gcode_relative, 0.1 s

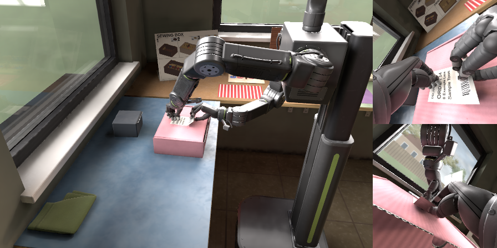R 469 -8 102, 82 0 -57, 57 -9 82, 0, tips 12 29 105, 16 41 104, 3 42 103, -11 43 101, -23 43 92. L 536 -10 89, 2 -5 -100, -47 88 -5, 0, tips 11 -56 95, 17 -34 102, 3 -39 102, -10 -41 102, -23 -44 91. Base. Camera 295 1093 753, 15 -84 -52, -98 -17 -1

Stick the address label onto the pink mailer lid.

T1 G91 G1 X-0.9 Y0.0 Z0.5 A0.0 B0.0 C0.0 S6.4
T1 M100 (thumb) 0.1 -3.6 0.0
T1 M100 (index) -0.1 5.4 -0.1
T1 M100 (middle) 0.1 4.7 0.4
T1 M100 (ring) 0.0 3.4 0.5
T1 M100 (little) -0.4 4.8 0.0
T2 G91 G1 X0.1 Y0.0 Z0.5
